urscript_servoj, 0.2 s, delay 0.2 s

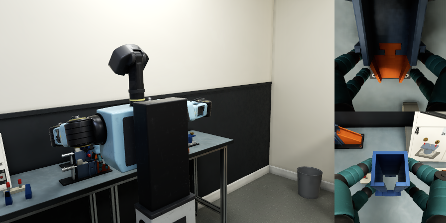R joints 76 77 -72 132 -130 68 -30, 525 -270 225, 74 0 -67, 0 -100 0, 33, tips 19 -25 131, 19 25 131, -19 25 131, -19 -25 131. L joints 77 4 -90 63 -101 83 59, 518 -20 37, 0 0 -100, 100 -1 0, 61, tips 19 39 130, 19 -39 131, -19 -38 131, -19 39 131. Torso joints 691. Base. Camera -825 547 579, 77 -62 -17, -63 -78 -4
servoj([1.3283, 1.3422, -1.2614, 2.2958, -2.2718, 1.1906, -0.5162]) # right
rq_move(179) # right
set_thumb([0.019, -0.025, 0.131]) # right
set_index([0.019, 0.025, 0.131]) # right
set_middle([-0.019, 0.025, 0.131]) # right
set_ring([-0.019, -0.025, 0.131]) # right
servoj([1.3457, 0.0693, -1.5669, 1.0969, -1.7651, 1.4559, 1.0266]) # left
rq_move(115) # left
set_thumb([0.019, 0.039, 0.130]) # left
set_index([0.019, -0.039, 0.131]) # left
set_middle([-0.019, -0.038, 0.131]) # left
set_ring([-0.019, 0.039, 0.131]) # left
set_torso([0.691])
set_base([0.000, 0.000, 0.0000])

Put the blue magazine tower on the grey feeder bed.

servoj([1.3288, 1.3429, -1.2608, 2.2971, -2.2714, 1.1914, -0.5158]) # right
rq_move(213) # right
set_thumb([0.019, -0.001, 0.122]) # right
set_index([0.019, -0.014, 0.109]) # right
set_middle([-0.019, -0.014, 0.110]) # right
set_ring([-0.019, 0.013, 0.113]) # right
servoj([1.4272, 0.0949, -1.5178, 1.1559, -1.7161, 1.5460, 1.0482]) # left
rq_move(90) # left
set_thumb([0.019, 0.045, 0.131]) # left
set_index([0.019, -0.045, 0.131]) # left
set_middle([-0.019, -0.045, 0.131]) # left
set_ring([-0.019, 0.045, 0.131]) # left
